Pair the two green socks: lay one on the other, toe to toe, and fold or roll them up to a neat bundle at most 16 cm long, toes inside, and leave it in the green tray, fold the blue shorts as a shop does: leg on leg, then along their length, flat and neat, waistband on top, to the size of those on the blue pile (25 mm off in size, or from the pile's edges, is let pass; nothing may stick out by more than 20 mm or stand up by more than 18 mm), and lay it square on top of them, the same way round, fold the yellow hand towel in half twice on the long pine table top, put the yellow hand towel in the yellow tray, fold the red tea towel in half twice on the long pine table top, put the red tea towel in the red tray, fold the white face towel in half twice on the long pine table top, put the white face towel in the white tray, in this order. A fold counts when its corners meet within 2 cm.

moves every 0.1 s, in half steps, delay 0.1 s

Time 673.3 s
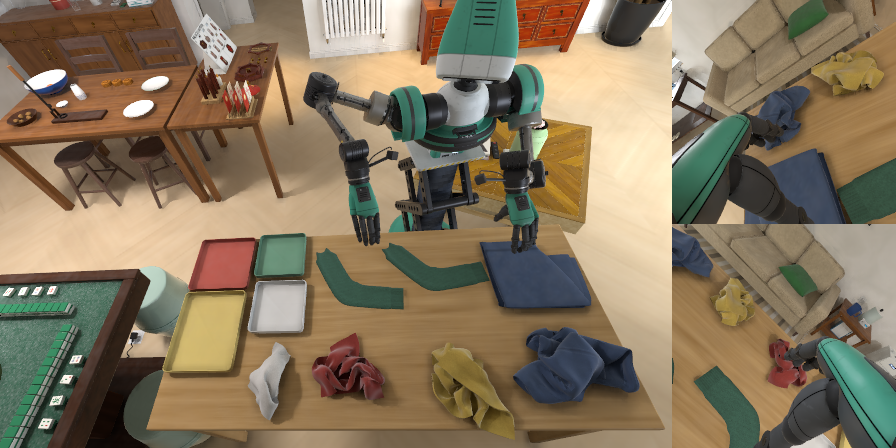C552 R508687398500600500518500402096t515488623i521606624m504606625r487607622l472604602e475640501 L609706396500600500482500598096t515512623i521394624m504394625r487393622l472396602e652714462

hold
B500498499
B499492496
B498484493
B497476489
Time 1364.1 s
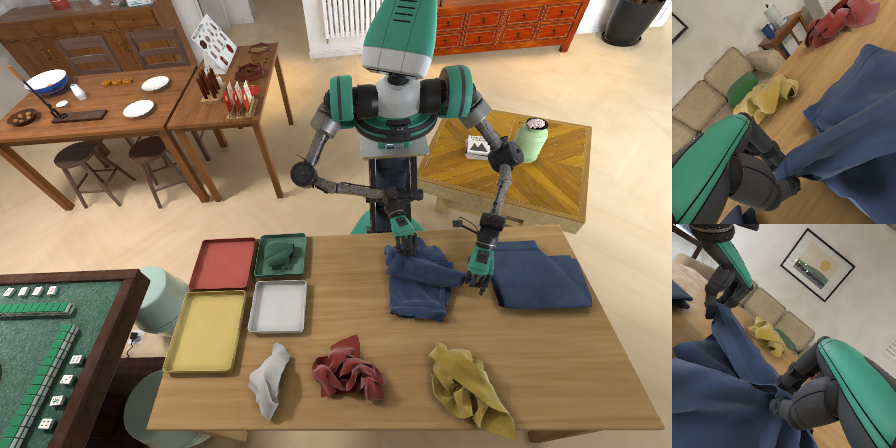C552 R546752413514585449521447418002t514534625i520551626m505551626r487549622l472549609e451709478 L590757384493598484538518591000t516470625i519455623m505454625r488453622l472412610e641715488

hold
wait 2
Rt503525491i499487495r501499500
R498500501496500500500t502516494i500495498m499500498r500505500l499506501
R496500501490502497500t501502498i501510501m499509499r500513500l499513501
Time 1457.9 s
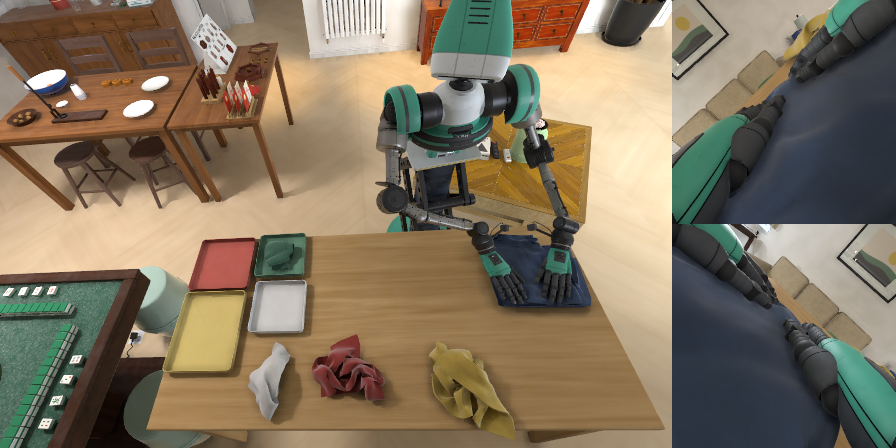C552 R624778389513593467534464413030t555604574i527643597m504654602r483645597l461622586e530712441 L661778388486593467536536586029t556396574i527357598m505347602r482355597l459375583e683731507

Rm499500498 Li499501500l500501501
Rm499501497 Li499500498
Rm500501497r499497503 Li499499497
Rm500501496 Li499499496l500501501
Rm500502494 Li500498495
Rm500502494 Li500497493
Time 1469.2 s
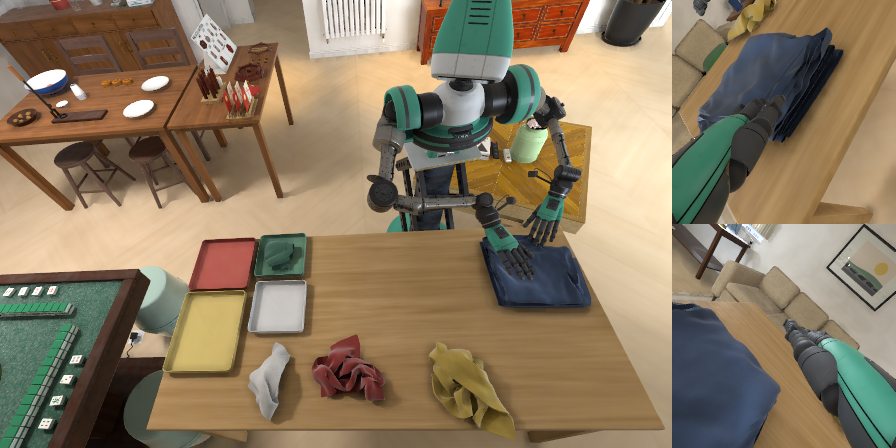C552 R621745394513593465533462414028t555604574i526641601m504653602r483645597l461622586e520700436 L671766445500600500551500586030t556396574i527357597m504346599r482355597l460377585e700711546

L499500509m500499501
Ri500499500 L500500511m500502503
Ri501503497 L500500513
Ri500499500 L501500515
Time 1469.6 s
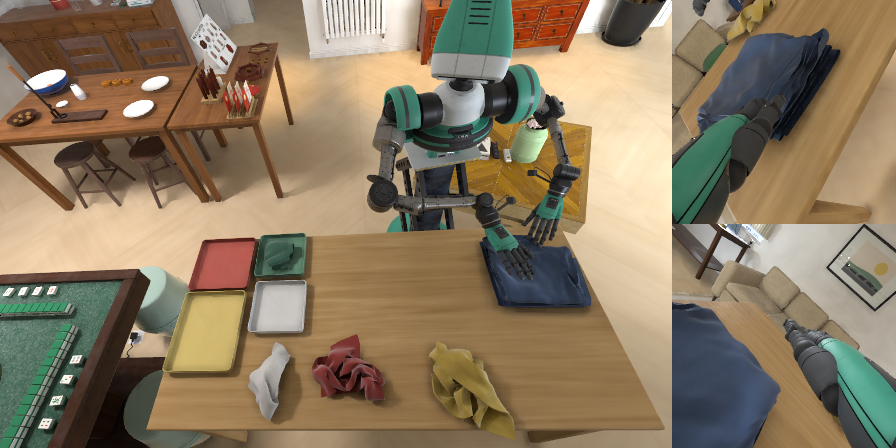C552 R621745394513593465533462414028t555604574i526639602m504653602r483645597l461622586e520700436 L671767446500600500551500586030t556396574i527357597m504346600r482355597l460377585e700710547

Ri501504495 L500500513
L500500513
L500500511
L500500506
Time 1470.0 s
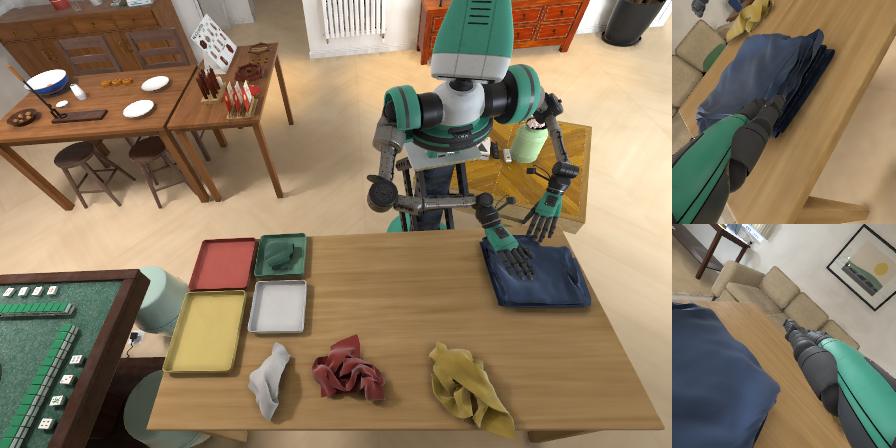C552 R621745394513593465533462414028t555604574i526640601m504653602r483645597l461622586e520700436 L671767449500600500551500586030t556396574i527357597m504346601r482355597l460377585e699709550

Lm501501501
L501500502
Lm501501502
hold
hold
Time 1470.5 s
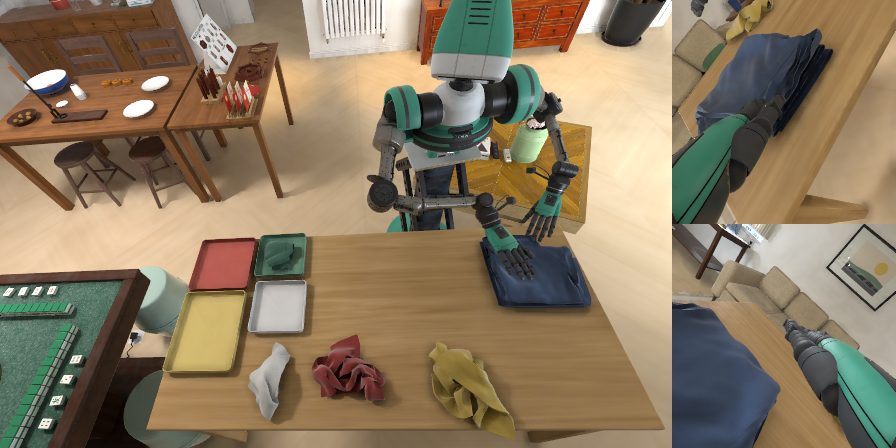C552 R621745394513593465533462414028t555604574i527640601m504653602r483645597l461622586e520700436 L671767450500600500551500586030t556396574i527357597m505346602r482355597l460377585e699709551

hold
L500496500
L500492500
L500488500
Ri500503496 L498482501m499500500
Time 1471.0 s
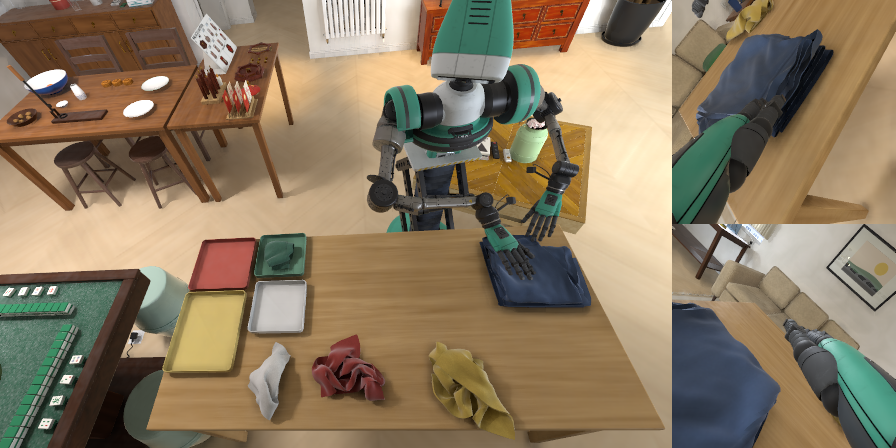C552 R621745394513593465533462414028t555604574i527640601m504653602r483645597l461622586e520700436 L671766450500600500551500586029t556396574i527357597m505347603r482355597l460377585e699709551

L498476501m499500499
L498472501
L501472497
L502472495498500501500
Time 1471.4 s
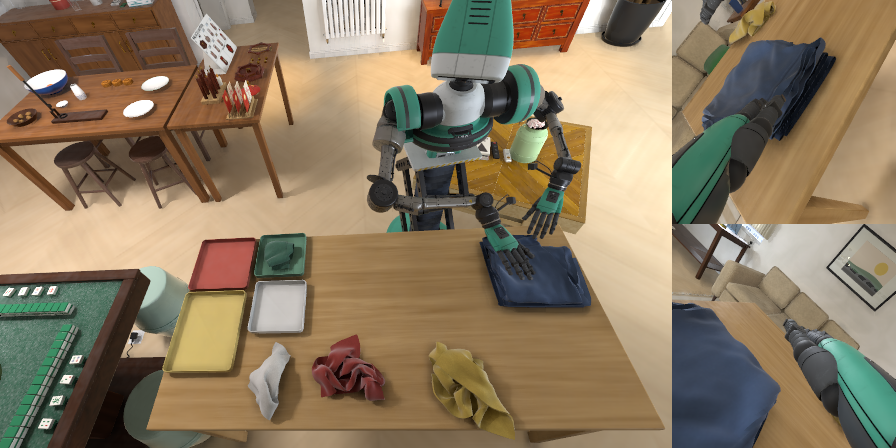C552 R621745394513593465533462414028t555604574i526640601m504653602r483645597l461622586e520700436 L671761450500600500551500586029t556396574i527357597m504347602r482355597l460377585e699708551

L505470485496498501500
L504472477495496504500
L509472467493496505500
L512472457489496504500
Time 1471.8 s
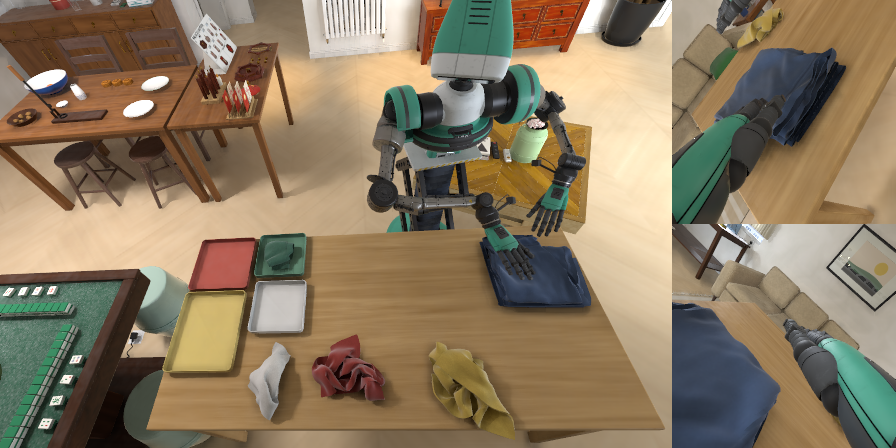C552 R621745394513593465533462414028t555604574i526641601m504653602r483645597l461622586e520700436 L672755447499600498550503587029t556396574i527357597m504347602r482355597l460377585e700708550

L515472448487494505500
L516472441486492507500
L518472434484490508500
L518474429484490508500
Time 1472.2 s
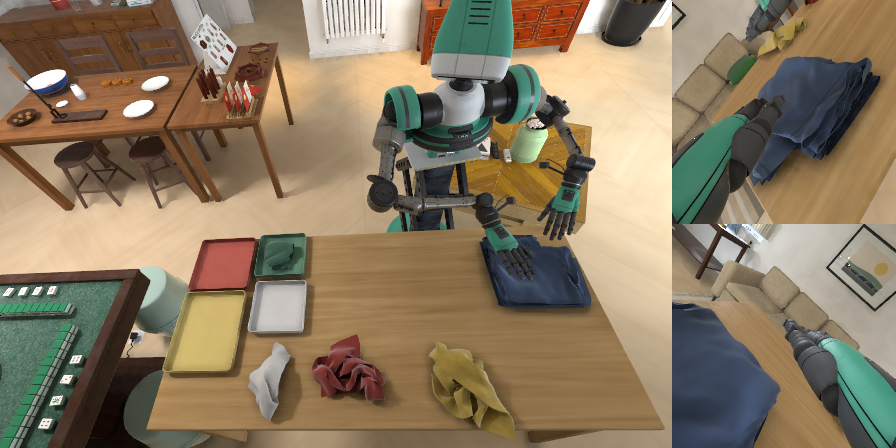C552 R621745394513593465533462414028t555604574i526641601m504653602r483645597l461622586e520700436 L674749436495599489546512588029t556396574i527357597m504347602r482355597l460377585e702709544

L518478434484492508500
L516482441485492506500
Ri500499500 L512488457489494504500
Ri500503496 L505492474493496503500
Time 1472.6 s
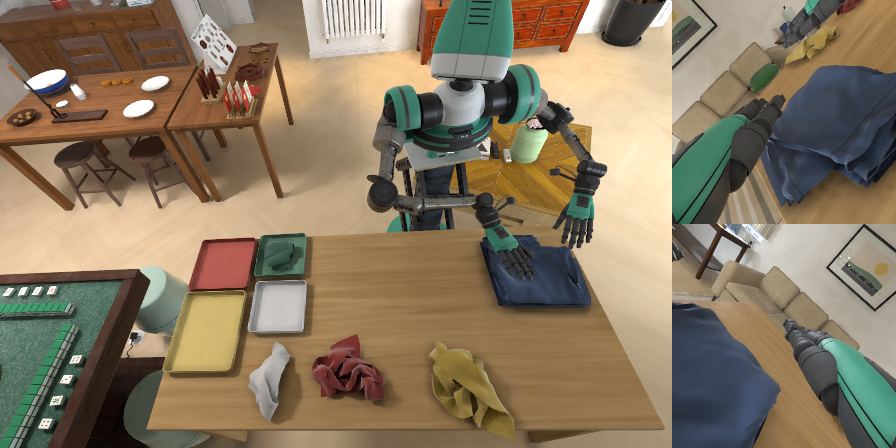C552 R621745394513593465533462414028t555604574i526641601m504653602r483645597l461622586e520700436 L678745421490597478539524589029t556396574i527357597m504347602r482355597l460377585e704712535

L503496490
L501498497
L500498500498500501500
hold
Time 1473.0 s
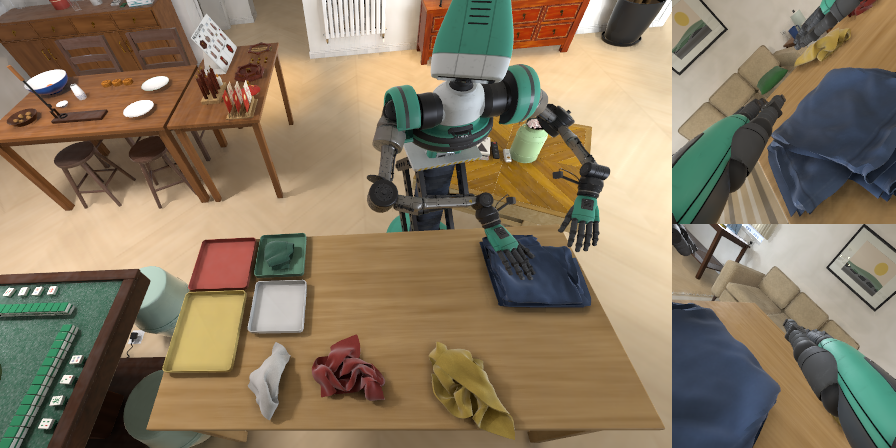C552 R621745394513593465533462414028t555604574i526640601m504653602r483645597l461622586e520700436 L679744418489596475537527589029t556396574i527357597m504347602r482355597l460377585e703713533

Ri500499500
Ri501503496 L499500503
L497504510502500499500
L494508519504502499500
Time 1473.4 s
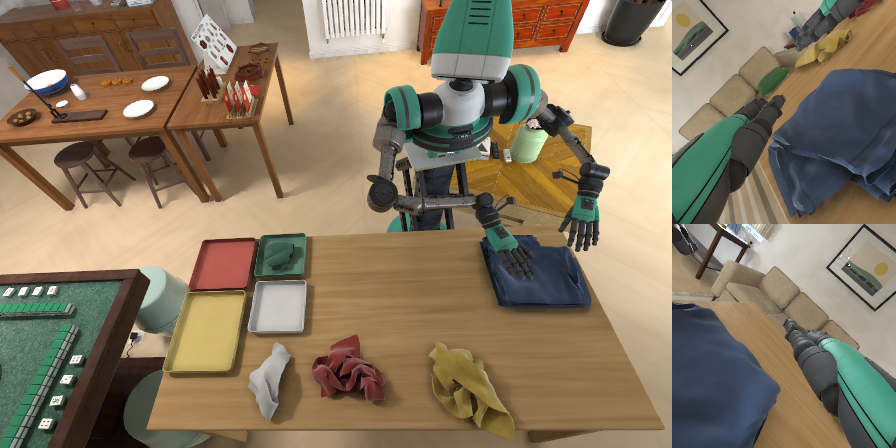C552 R621745394513593465533462414027t555604574i526639603m504653602r483645597l461622586e520700436 L679744418489596474537528588029t556396574i527357597m504347602r482355597l460377585e703713533

L485514535507504495500
Ri500499500 L478520551511506494500
Ri500503496 L476528562515506494500
L475532569517506494500
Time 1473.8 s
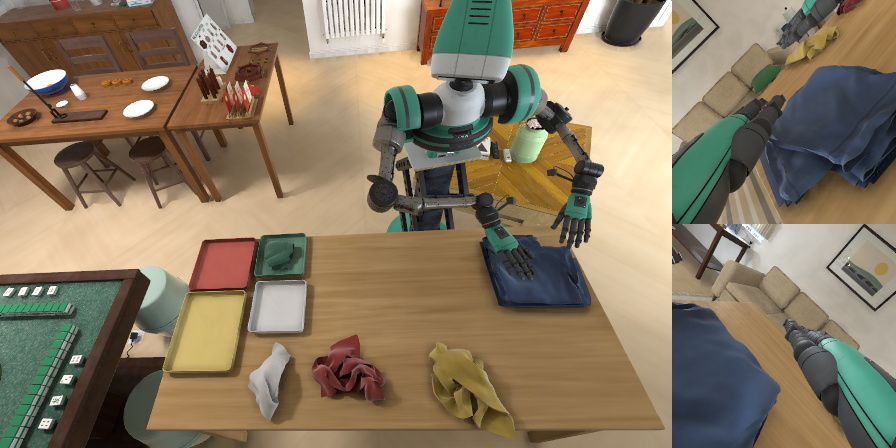C552 R621745393513593465533463414028t555604574i527640601m504653602r483645597l461622586e520700436 L676747425491597479540523589029t556396574i527357597m504347602r482355597l460377585e703712538

L476534567516508492500
L479534557514508493500
L484534542513506495500
Ri500499500 L488532530511506496500
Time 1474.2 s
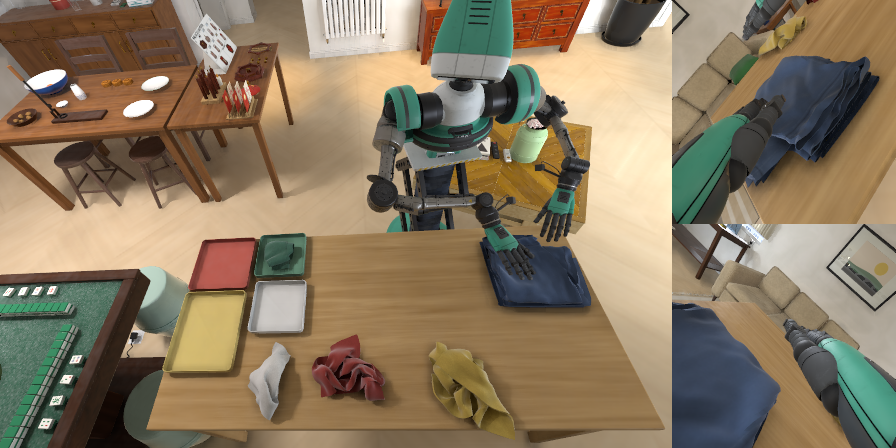C552 R621745394513593465533462414028t555604574i526641600m504653602r483645597l461622586e520700436 L671754439496599490546511588029t556396574i527357597m504347602r482355597l460377585e701710546

Ri500503496 L494532517509506497500
L497532510507504497500
L500530504505504496500
L501526504503504497500
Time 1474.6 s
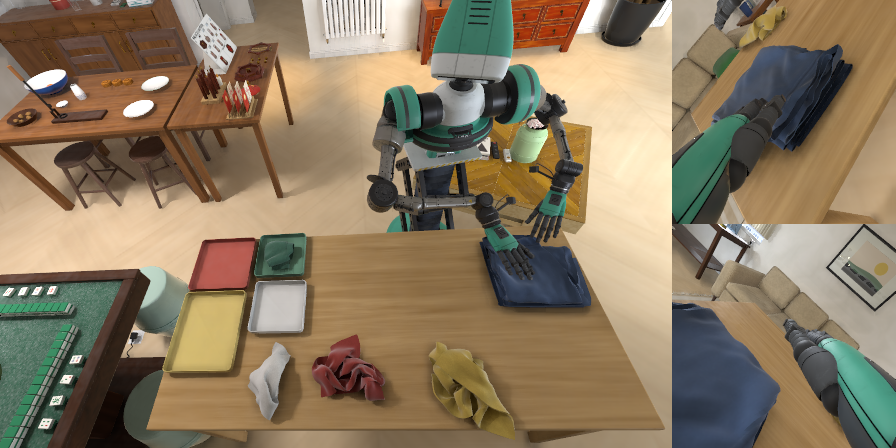C552 R621745394513593465533462414028t555604574i526640601m504653602r483645597l461622586e520700436 L670761444498600497549503587029t556396574i527357597m504347602r482355597l460377585e701709547

Ri500499500 L501524504504502499500
Ri501502497 L503520503502502499500
Ri500499500 L503512501
Ri501505494 L502506499
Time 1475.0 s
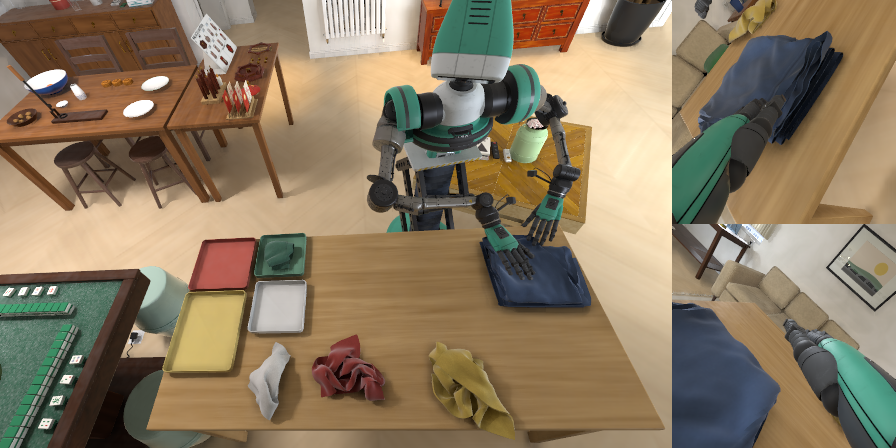C552 R621745394513593465533462414027t555604574i526639603m504653602r483645597l461622586e520700436 L670766445500600500551500586029t556396574i527357597m504347602r482355597l460377585e702709546

L500502500
hold
hold
Ri500499500 L500500500
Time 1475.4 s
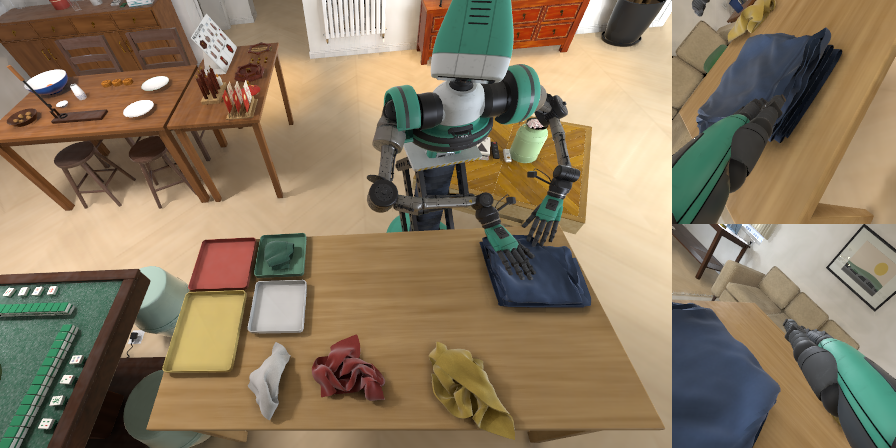C552 R621745394513593465533462414028t555604574i527641600m504653602r483645597l461622586e520700436 L670767445500600499551501586029t556396574i527357596m504347602r482355597l460377585e702709546

hold
hold
Ri500505494 L499500503
L500500506
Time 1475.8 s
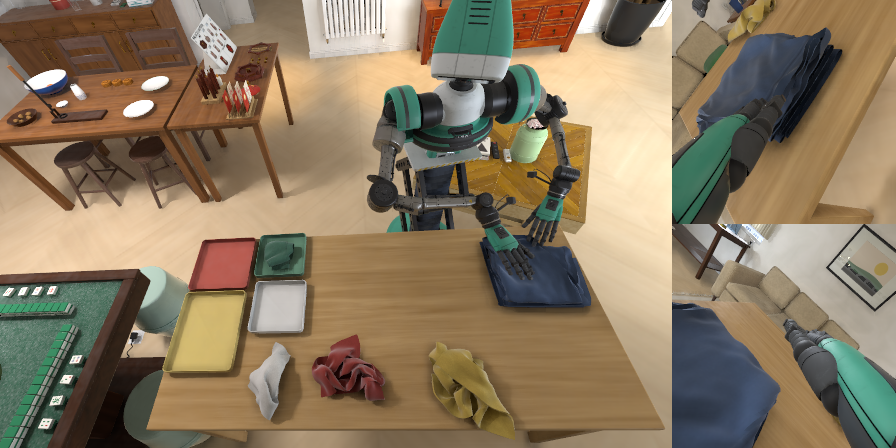C552 R621745394513593465533462414027t555604574i526638604m504653602r483645597l461622586e520700436 L671767445500600499551501586029t556396574i527357596m504347602r482355597l460377585e702709546

L501500508
Ri501503496 L500500511
Ri500499500 L499500513502500499500
L500500513
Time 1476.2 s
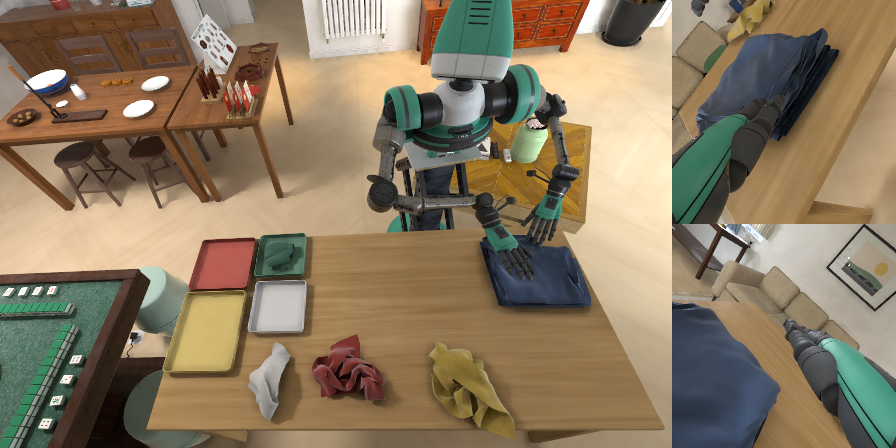C552 R621745394513593465533462414028t555604574i526641600m504653602r483645597l461622586e520700436 L670767447500600499551501586029t556396574i527357596m504347601r482355597l460377585e701709547

Ri500503496 L500502513
L500500511
L499500509m501500501
Ri501504495 L500500506
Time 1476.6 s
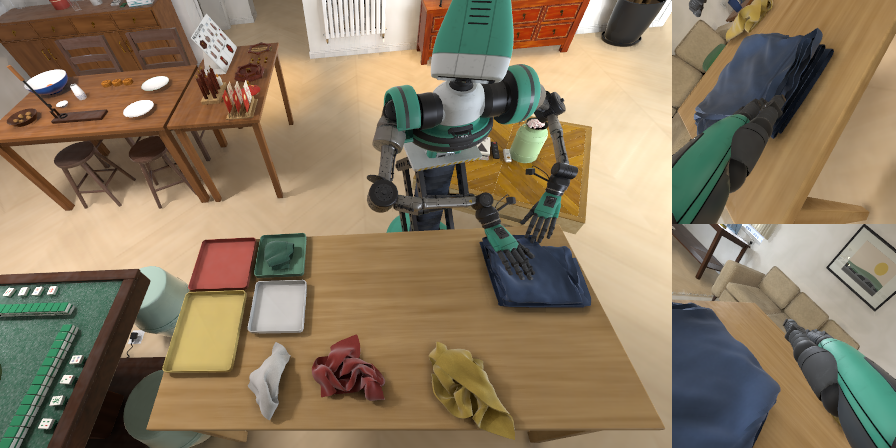C552 R621745394513593465533462414028t555604574i526640601m504653602r483645597l461622586e520700436 L671767449500600500551500586030t556396574i527357596m504346601r482355597l460377585e700708550

hold
L501500502
hold
Lm500502502
Ri500499500
Ri500503496
